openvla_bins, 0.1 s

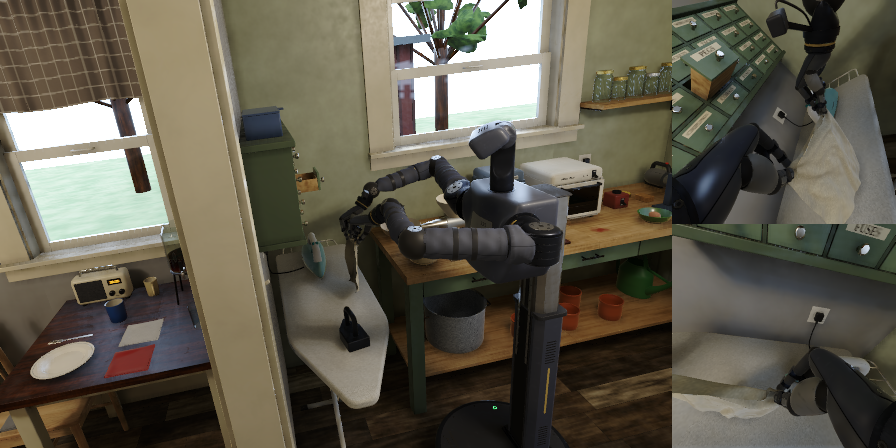R 56 54 1821, 4 100 -6, -99 5 16, 0, tips 15 40 125, 16 54 126, 7 45 63, -10 43 56, -22 42 51. L 83 61 1647, -24 86 44, 70 47 -54, 0, tips 15 -40 124, 17 -54 125, 6 -44 67, -10 -42 60, -21 -41 54. Camera 1794, -10 -93 -36

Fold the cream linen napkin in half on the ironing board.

129 133 124 128 128 128 0 128 128 128 128 128 128 128 128 128 128 128 128 128 128 128 128 131 125 126 127 125 0 128 128 128 128 128 128 128 128 128 128 128 128 128 128 128
